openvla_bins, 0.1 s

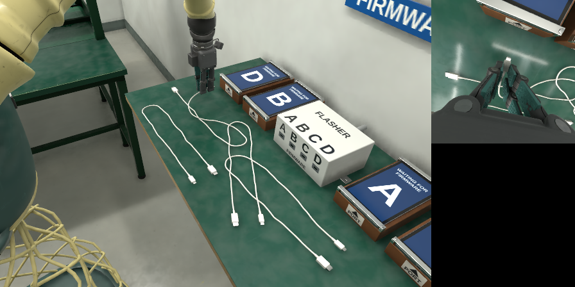R -36 -197 1132, 2 73 68, 50 58 -64, 12. Base. Camera 1503, 0 -74 -67

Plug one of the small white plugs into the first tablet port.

133 128 131 128 128 128 0 128 128 128
